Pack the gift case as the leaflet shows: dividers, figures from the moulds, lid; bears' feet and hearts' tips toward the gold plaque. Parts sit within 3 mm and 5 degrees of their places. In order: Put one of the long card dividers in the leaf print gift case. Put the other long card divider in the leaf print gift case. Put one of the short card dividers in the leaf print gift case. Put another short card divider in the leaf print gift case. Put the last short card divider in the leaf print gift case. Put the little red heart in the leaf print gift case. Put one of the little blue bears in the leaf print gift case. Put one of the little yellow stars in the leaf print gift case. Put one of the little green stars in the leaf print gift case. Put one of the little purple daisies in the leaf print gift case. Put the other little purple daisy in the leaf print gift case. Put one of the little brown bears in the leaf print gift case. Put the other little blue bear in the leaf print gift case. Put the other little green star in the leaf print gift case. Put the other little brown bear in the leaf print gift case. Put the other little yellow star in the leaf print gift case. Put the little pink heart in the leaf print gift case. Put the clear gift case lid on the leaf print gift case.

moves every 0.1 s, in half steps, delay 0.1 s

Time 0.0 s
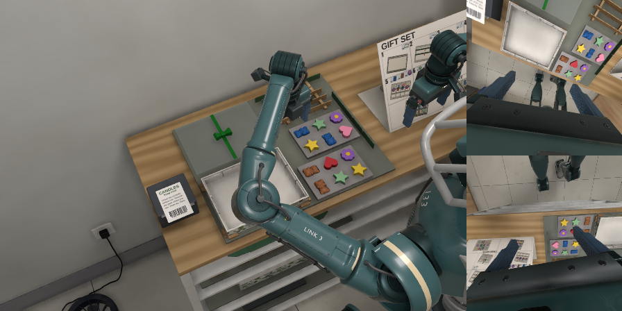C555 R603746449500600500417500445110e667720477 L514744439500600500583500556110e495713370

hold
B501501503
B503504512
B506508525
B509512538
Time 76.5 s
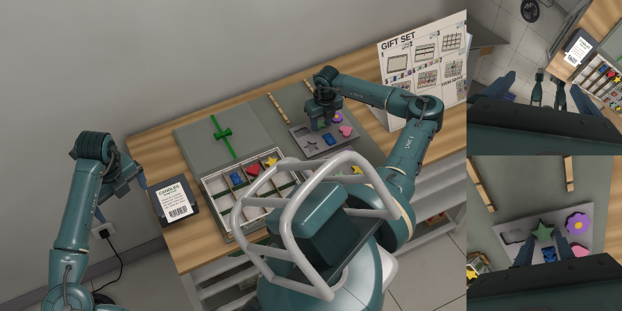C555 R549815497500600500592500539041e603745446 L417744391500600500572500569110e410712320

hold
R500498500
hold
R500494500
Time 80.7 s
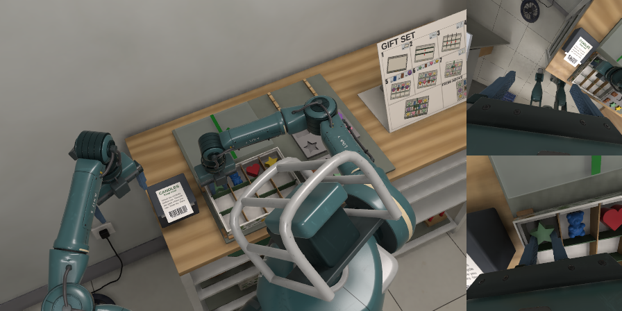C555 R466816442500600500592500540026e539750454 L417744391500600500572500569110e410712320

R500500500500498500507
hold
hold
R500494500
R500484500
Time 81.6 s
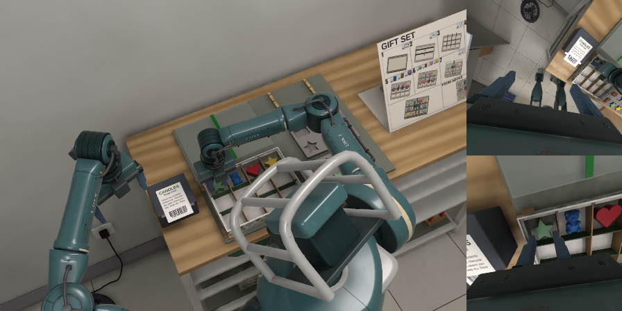C555 R466810442500600500591500541033e540747455 L417744391500600500572500569110e410712320

R548476533
R571494548
R587504560500502500523
R596508564e598492509
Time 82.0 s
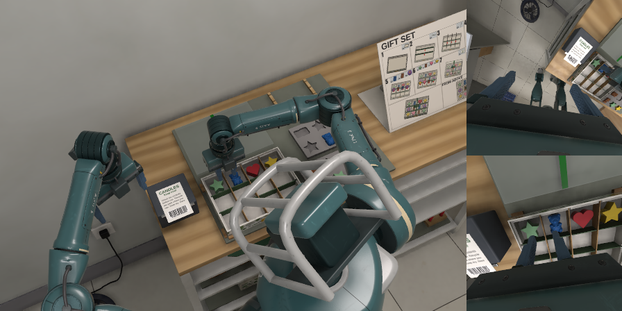C555 R475805448500600500591500541033e550744457 L417744391500600500572500569110e410712320

R597506561e596496501
R596500560e593498495
R595500558e590498490
R593498559
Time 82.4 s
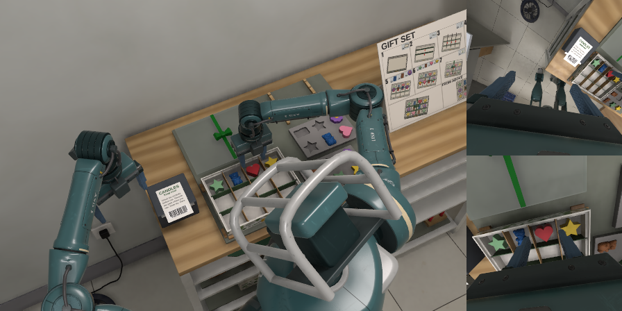C555 R495806461500600500592500540056e570744458 L417744391500600500572500569110e410712320

R591500560
R594504565
R597508566
R598508568
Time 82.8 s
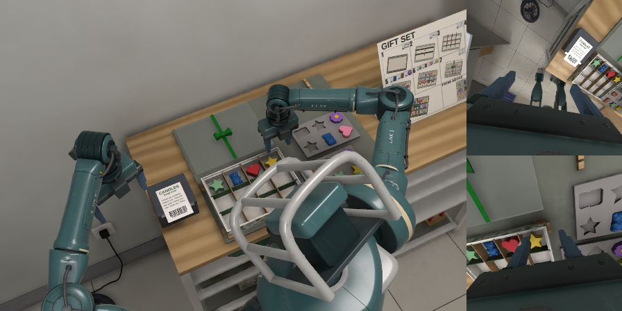C555 R515806474500600500592500540056e587744454 L417744391500600500572500569110e410713320

R595506567
R593504568
R592502566
R591500564
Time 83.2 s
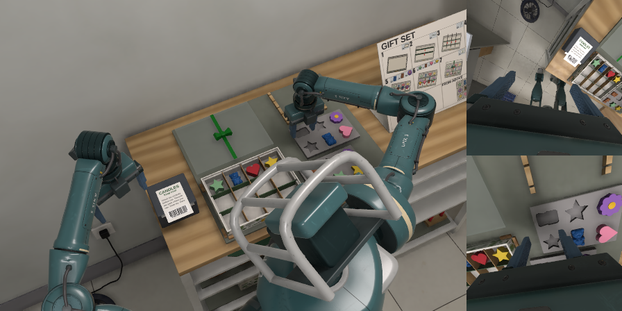C555 R535807488500600500592500540056e599744449 L417744391500600500572500569110e410713320

R587502560
R586508558
R577512550
R553512535500502500500
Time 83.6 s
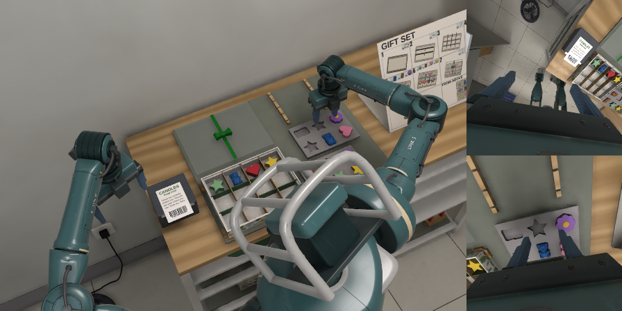C555 R554808501500600500592500540056e604744445 L417744391500600500572500569110e410712320

R531510520
hold
hold
hold
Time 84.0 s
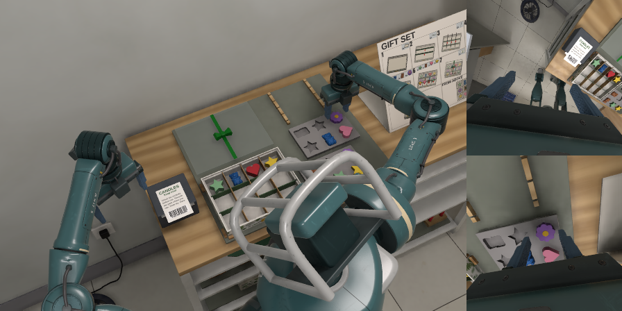C555 R562810506500600500592501539056e605745445 L417744391500600500572500569110e410712320

hold
hold
R503508501
R503516501500498500500
R501528502
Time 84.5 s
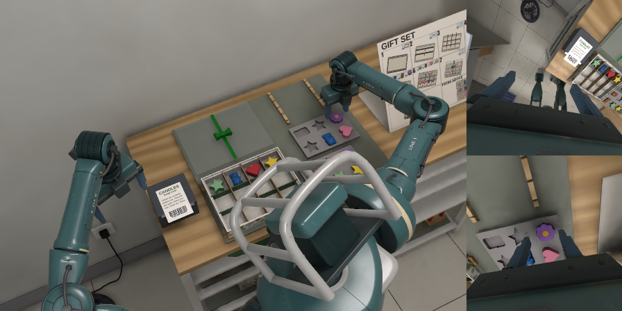C555 R562810506500600500592500539056e605745445 L417744391500600500572500569110e410712320

R498532501
R500526500
R500512500500500500478
hold
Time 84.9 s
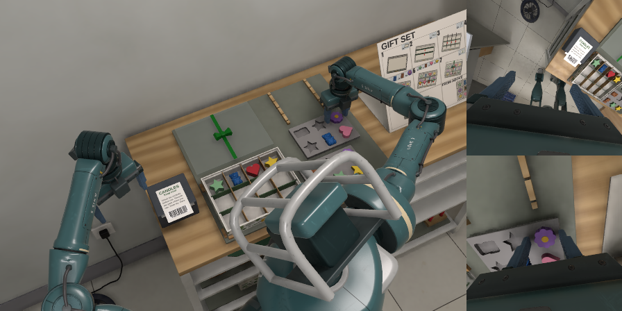C555 R562816506500600500592500540056e604746445 L417744391500600500572500569110e410712320

R502498499
R502496499
R500494500
R500480500
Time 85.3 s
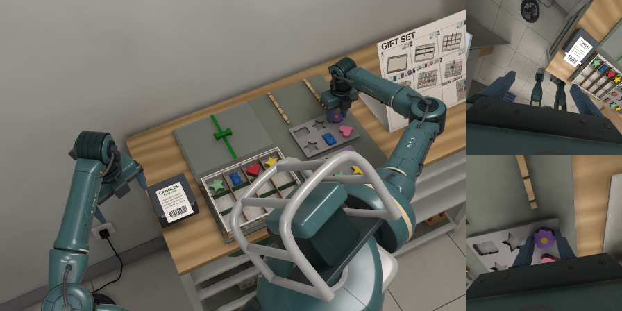C555 R562816506500600500592500540041e604746445 L417744391500600500572500569110e410712320

R499464498
R485448490500504500490e505486497
R467444477500508500500e503486501
R441464459500514500500e497492504
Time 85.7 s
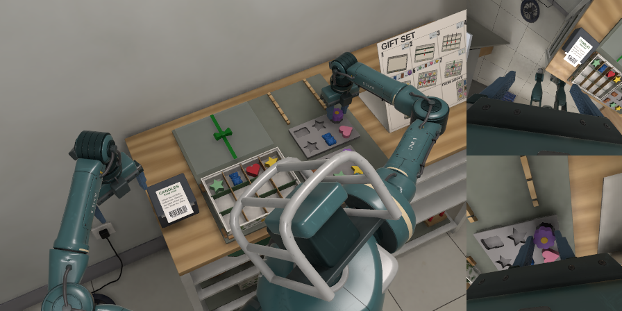C555 R561809505500600500592500539041e605744445 L417744391500600500572500569110e410712320

R423492442499520498500e493500508
R412502429499522498500e485500510
R411500428500522500500e480498513
R409502424498524501500e475498516
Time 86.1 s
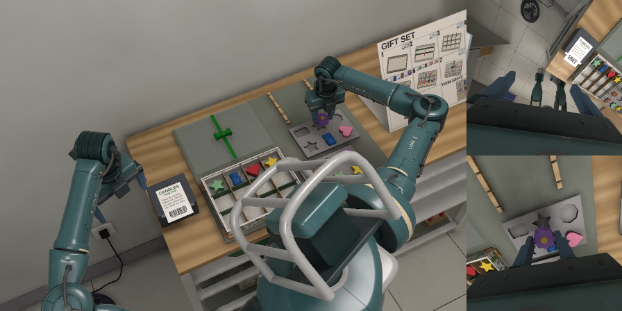C555 R547805494501600500596499527041e604743446 L417744391500600500572500569110e410713320

R410504421498524501500e466500521
R410504421498524501500e460500522
R411502423500524500500
R408500422500524500500
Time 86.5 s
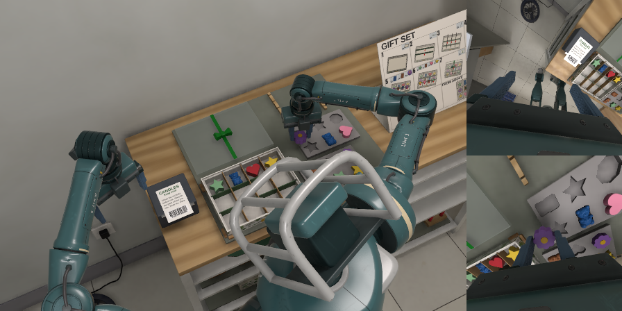C555 R528805478500600500599500510041e597743450 L417744391500600500572500569110e410712320

R412500425500524500500
R411498423499524503500
R411496423499524503500
R409496424498524501500e413494520
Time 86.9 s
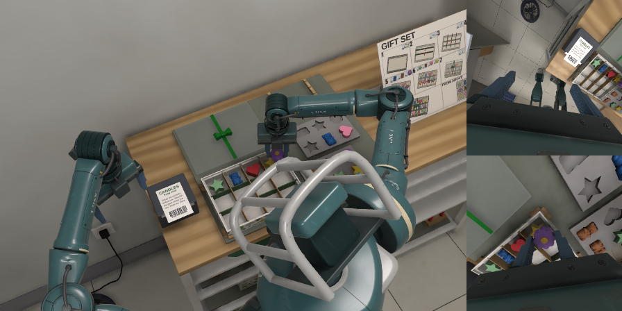C555 R509805462500600500600500493041e583744455 L417744391500600500572500569110e410712320

R411498428500524500500
R409500424500524500500
R411502423500524500500
R414504424498522501500
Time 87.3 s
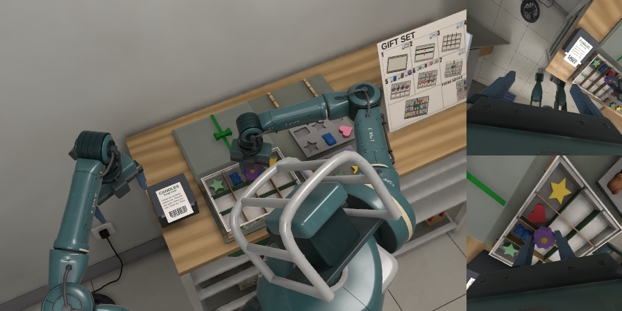C555 R490805446500600500597500476041e563744458 L417744391500600500572500569110e410712320

R421506429498518501500
R441510445500510500500
R462512464
R483508484
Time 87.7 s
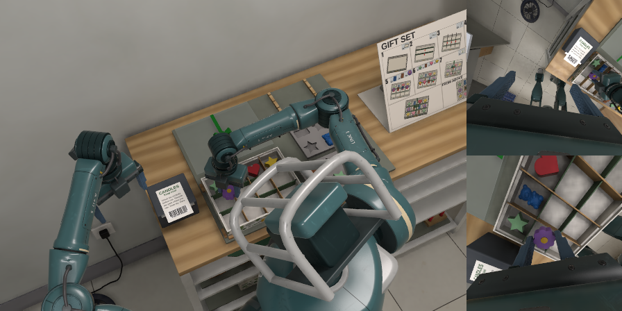C555 R474806432501600500593499464041e544745456 L417744391500600500572500569110e410712320

hold
hold
R500500500
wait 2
R500512504
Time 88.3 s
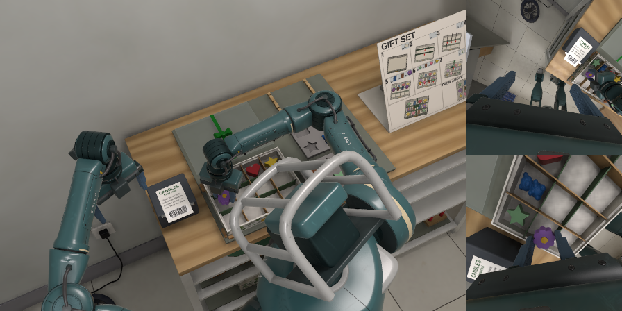C555 R471807430500600500593500464041e542746455 L417744391500600500572500569110e410712320

R498524505
R500530504
R502528499
R502524499
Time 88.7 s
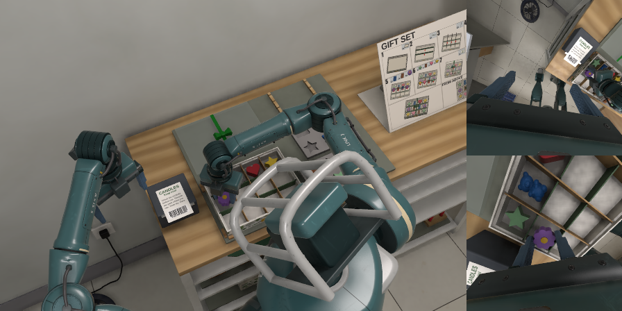C555 R471811430501600500593499464041e541748455 L417744391500600500572500569110e410713320

R500518500
R501514502
R501510502
hold
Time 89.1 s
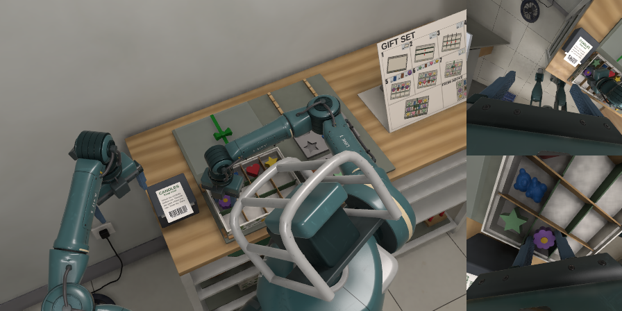C555 R471815430500600500593500464041e541750455 L417744391500600500572500569110e410712320

hold
hold
R500500500500500500514
R500500500500500500503
R500496500
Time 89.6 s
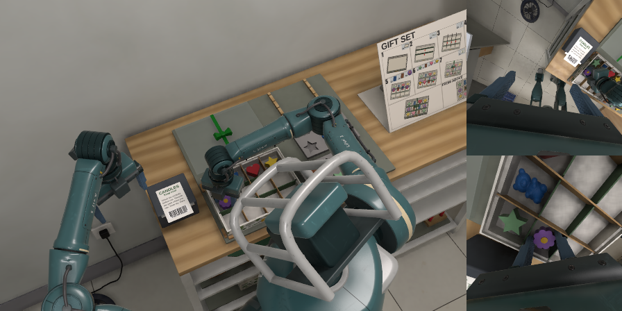C555 R472816431500600500593500464043e542750455 L417744391500600500572500569110e410712320

R500492500
R499484498e501484502
R501478497
R501468497
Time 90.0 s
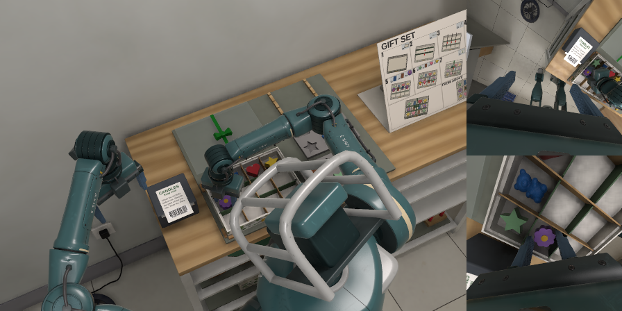C555 R471814431500600500593500464044e542749455 L417744391500600500572500569110e410713320

R501458502
R508458507
R525466509
R550478521
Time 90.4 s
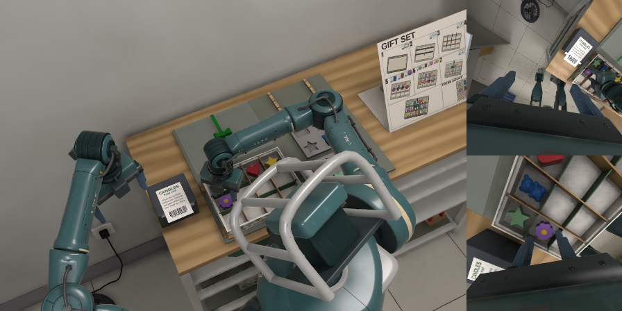C555 R472807431500600500593500464044e543745456 L417744391500600500572500569110e410713320

R577492533
R595502542500500500512
R602508542
R606508541
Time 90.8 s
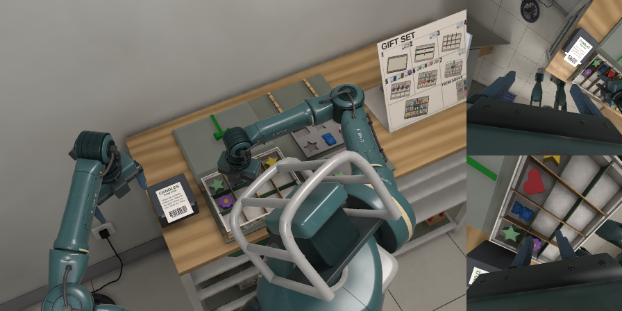C555 R486804437500600500593500464044e558744458 L417744391500600500572500569110e410713320

R606508536
R604504537
R601502539
R602500542
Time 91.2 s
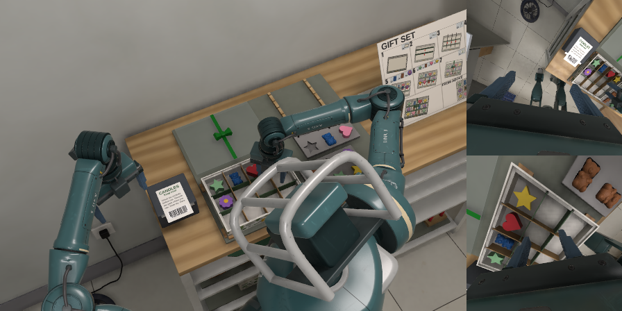C555 R509806445500600500593500464056e583744455 L417744391500600500572500569110e410713320

R607500547
R606502550
R604504549
R600506546
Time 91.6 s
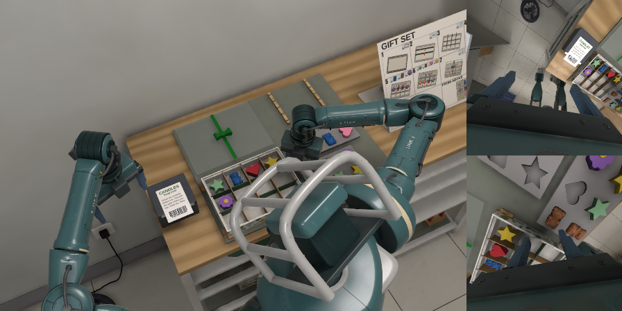C555 R531806454500600500593500464056e605744445 L417744391500600500572500569110e410713320

R599506544
R599510540
R597514536e551500443 Le500498500
R584516530
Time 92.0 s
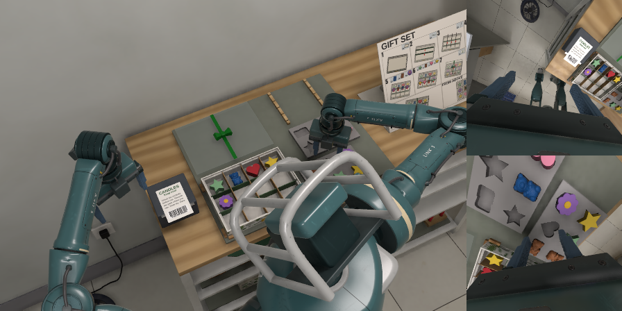C555 R551807463500600500593500464056e619743433 L417744391500600500572500569110e410713320

R560512522
R536508512
hold
R501500502
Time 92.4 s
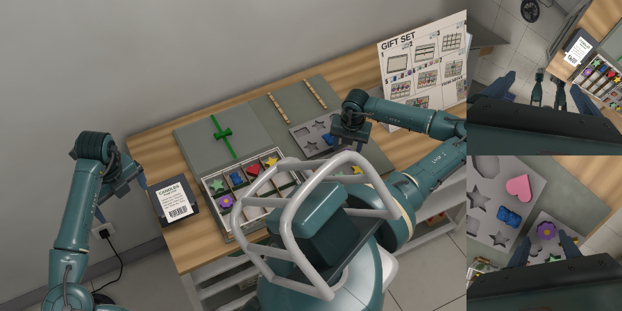C555 R565810468500600500593500464056e625743425 L417744391500600500572500569110e410712320

hold
hold
hold
R502508499
R502518499
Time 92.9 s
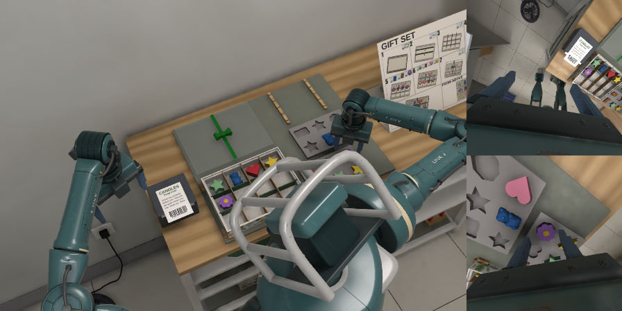C555 R565810468500600500593500464056e625743425 L417744391500600500572500569110e410712320

R502528499
R499532498
R501524497
R502510499500502500478
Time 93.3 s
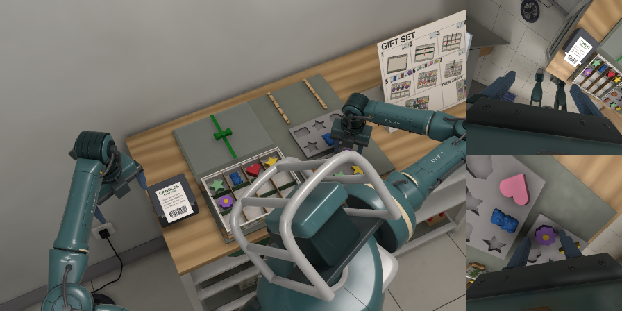C555 R565815468500600500593500464056e625743426 L417744391500600500572500569110e410712320

hold
R500498500
R498496501
R498492501
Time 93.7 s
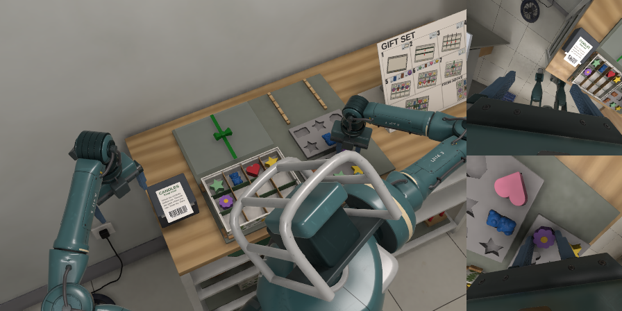C555 R566816468500600500593500463041e625743426 L417744391500600500572500569110e410712320

R500480500
R497466499
R486450494500500500490
R469446489
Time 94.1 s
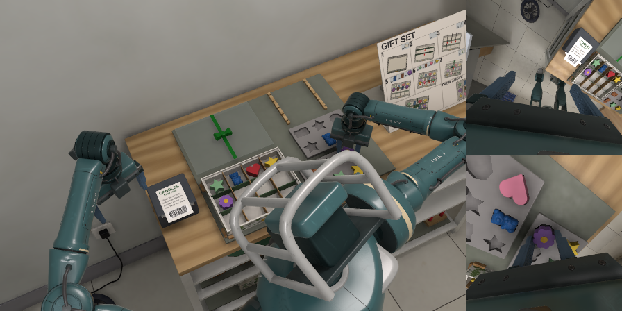C555 R565812468500600500593500463041e625743425 L417744391500600500572500569110e410712320

R438462477
R411484466
R397500460
R392504460
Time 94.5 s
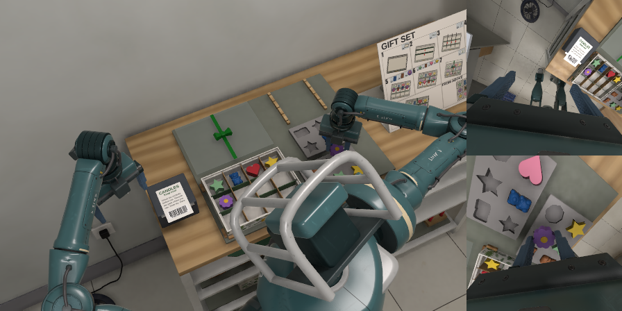C555 R553804463501600500593500463041e621743431 L417744391500600500572500569110e410712320

R391502459
R394500459
R397502460e411500559
R401508465e409498551
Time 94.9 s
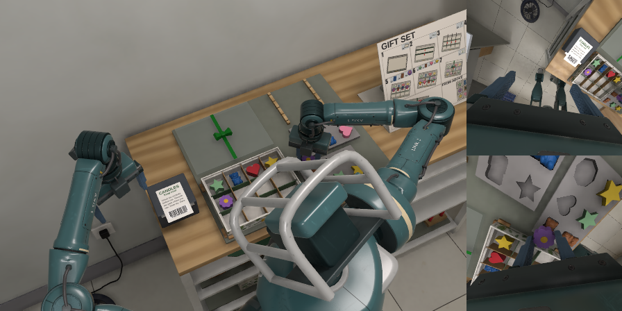C555 R531805455501600500593499463041e605744445 L417744391500600500572500569110e410712320

R425510475e426498535
R449512482
R477508492
R494504497
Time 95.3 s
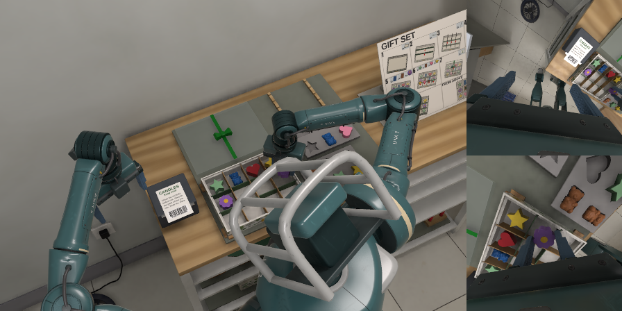C555 R515807449501600500593499463041e589744453 L417744391500600500572500569110e410712320

hold
hold
hold
R501512502
R502524504
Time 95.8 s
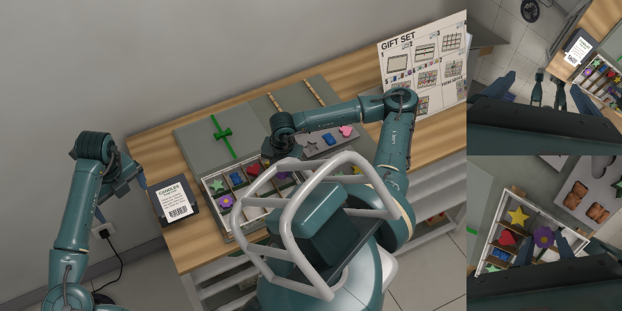C555 R514807449500600500593500463041e588744453 L417744391500600500572500569110e410712320

R502530504
R501528502
R500524500
R498518501501498502500
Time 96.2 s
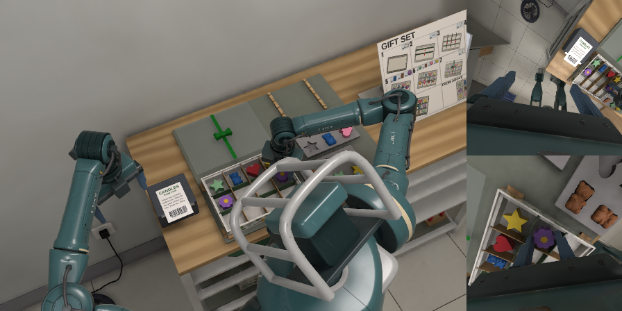C555 R514813449501600500593499463041e588746453 L417744391500600500572500569110e410712320

R498514501
R500510500500500500500
R500506500
hold
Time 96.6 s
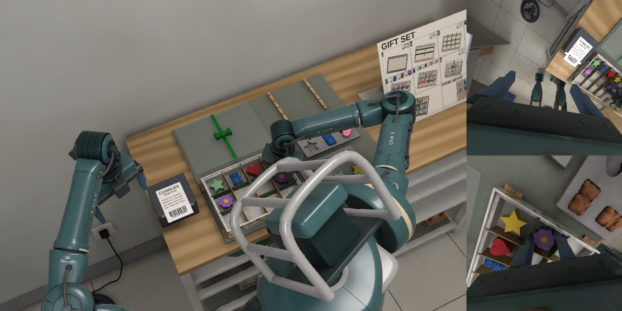C555 R514816450500600500593500464041e588747453 L417744391500600500572500569110e410712320

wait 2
R499500498
R501502497500500500514
R501502497500500500503
R500500500
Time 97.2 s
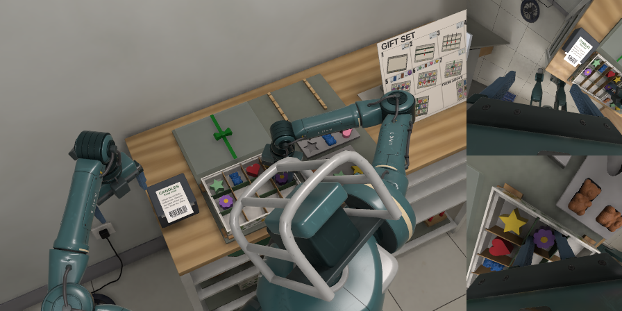C555 R514816449500600500593500464041e588747453 L417744391500600500572500569110e410712320

R500494500
R500488500
R500480500
R498472501
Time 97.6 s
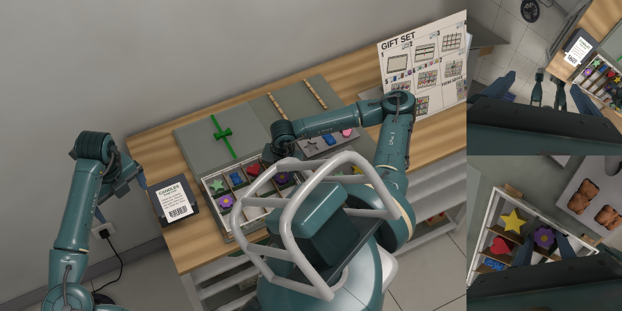C555 R514815449500600500593500464044e588747453 L417744391500600500572500569110e410712320

R500464500
R501458502
R505462502500510500500
R510472501500520500500
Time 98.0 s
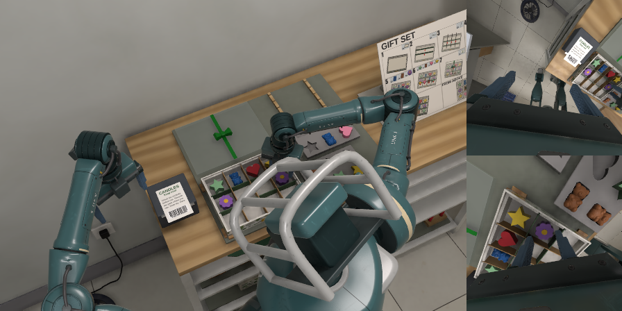C555 R514807449500600500593500463044e589745453 L417744391500600500572500569110e410712320

R523488506500538500500
R535504511500556500503
R545514512500568500500
R547514511498570501496
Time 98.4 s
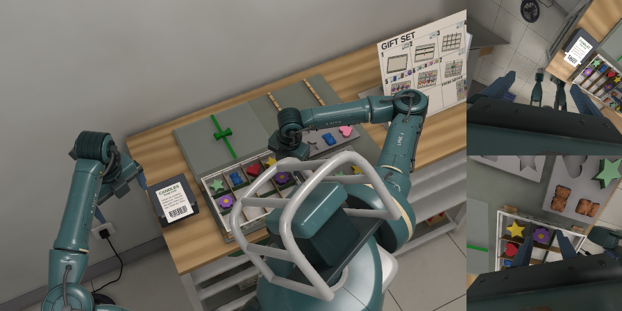C555 R520805451500600501577500436047e594744451 L417744391500600500572500569110e410712320

R552516513500564500500
R552518513500550500500
R549516510499530498500
R540512506499512498500
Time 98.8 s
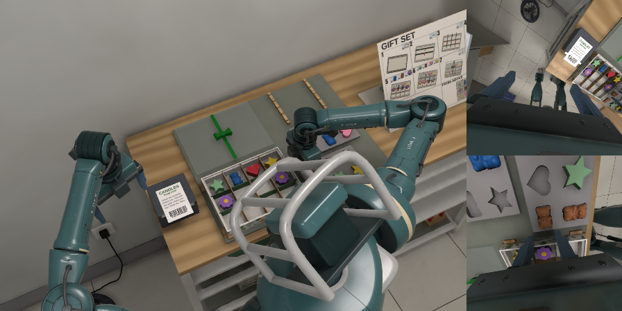C555 R530809453500600500544500410043e603745446 L417744391500600500572500569110e410712320

R522506502500504500500
hold
hold
hold
hold
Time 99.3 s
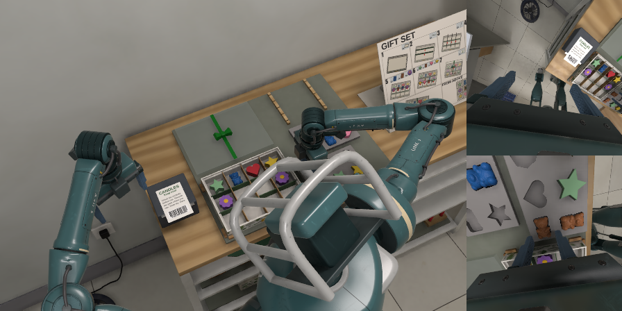C555 R534810454500600500541500409043e608745443 L417744391500600500572500569110e410712320

R501508502
R501516502
R500526500
R499528498
R500522500
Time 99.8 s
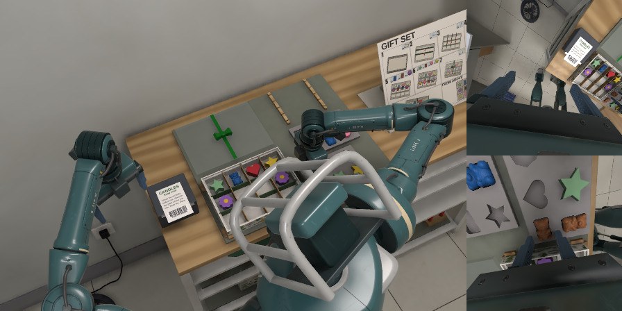C555 R534813454500600500541500409043e608745443 L417744391500600500572500569110e410712320

R500514500500500500478
R500504500
hold
R498496501
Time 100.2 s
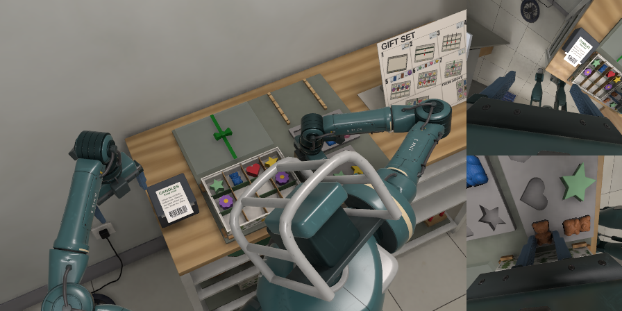C555 R534816454500600500541500409029e607746443 L417744391500600500572500569110e410712320

R500496500
R500484500
R500470500
R494452497500494500490
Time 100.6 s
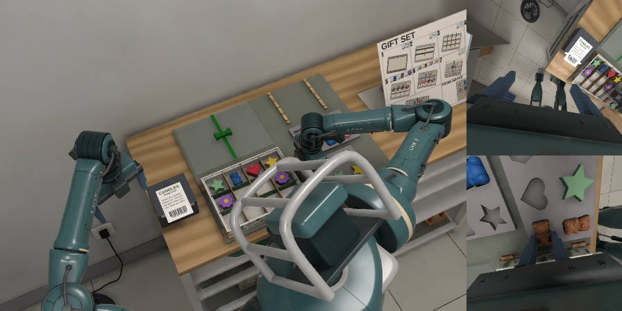C555 R534815454500600500541500409028e607745443 L417744391500600500572500569110e410712320

R484446491500484500500
R465460485500464500500e472490520
R448484480500446500500e454492529 Le498504501
R438498477500434500500
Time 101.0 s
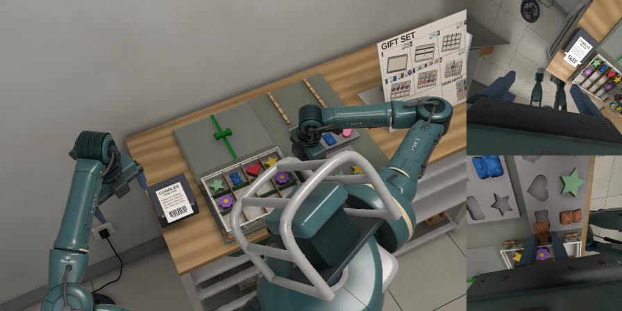C555 R531805452500600500552500415028e605744445 L417744391500600500572500569110e410712320

R432502475500428500500
R428502473500424500500
R430504472500424500500
R431504474500426500500
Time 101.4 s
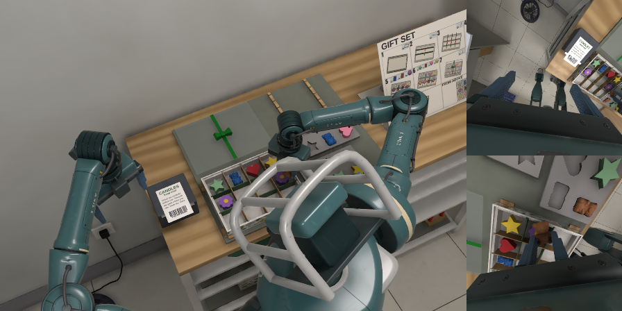C555 R517805447500600500587500451028e591744452 L417744391500600500572500569110e410713320

R431502474501426502500e423494521
R429500474499426503500e424496516
R428500473498428501500e421496513
R429506470500436500500e421504509
